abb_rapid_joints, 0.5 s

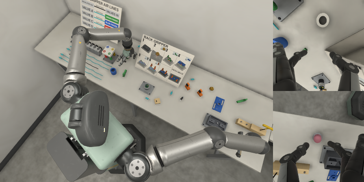R joints 96 21 131 46 60 33 77, 598 -576 69, 0 0 -100, -49 87 0, 51, tips 0 -36 145, 23 102 129, 0 33 147, -23 102 129. L joints 105 50 -125 85 -67 12 -76, 567 389 92, 0 -1 -100, 93 -36 0, 63, tips 0 41 145, 23 -98 133, 0 -40 147, -23 -98 133. Torso joints 790. Base. Camera 122 -214 1178, 24 30 -92, 72 -69 -4
T_ROB_R: MoveAbsJ [96.1,21.0,130.6,45.8,60.2,32.5,77.1], vmax, fine, tool0;
T_ROB_R: g_MoveTo 51.4;
T_ROB_R: Set_thumb [0.0,-35.7,144.7];
T_ROB_R: Set_index [23.0,102.3,129.3];
T_ROB_R: Set_middle [0.0,33.4,146.8];
T_ROB_R: Set_ring [-23.0,102.4,129.3];
T_ROB_L: MoveAbsJ [105.3,49.6,-125.0,85.2,-67.2,11.9,-75.9], vmax, fine, tool0;
T_ROB_L: g_MoveTo 63.1;
T_ROB_L: Set_thumb [0.0,41.1,144.9];
T_ROB_L: Set_index [23.0,-98.3,132.9];
T_ROB_L: Set_middle [0.0,-39.7,146.6];
T_ROB_L: Set_ring [-23.0,-98.3,132.9];
Set_torso [790.4];
Set_base [0.0,0.0,0.0];

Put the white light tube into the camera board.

T_ROB_R: MoveAbsJ [96.3,20.9,130.3,46.1,60.3,32.4,77.0], vmax, fine, tool0;
T_ROB_R: g_MoveTo 51.6;
T_ROB_R: Set_thumb [0.0,-36.2,145.0];
T_ROB_R: Set_index [23.0,102.3,129.4];
T_ROB_R: Set_middle [0.0,33.8,146.8];
T_ROB_R: Set_ring [-23.0,102.3,129.4];
T_ROB_L: MoveAbsJ [98.4,44.2,-126.8,60.9,-65.3,20.1,-67.0], vmax, fine, tool0;
T_ROB_L: g_MoveTo 63.5;
T_ROB_L: Set_thumb [0.0,41.2,144.8];
T_ROB_L: Set_index [23.0,-102.4,129.0];
T_ROB_L: Set_middle [0.0,-39.6,146.3];
T_ROB_L: Set_ring [-23.0,-102.4,129.0];
Set_torso [788.7];
Set_base [-0.1,0.2,0.0];
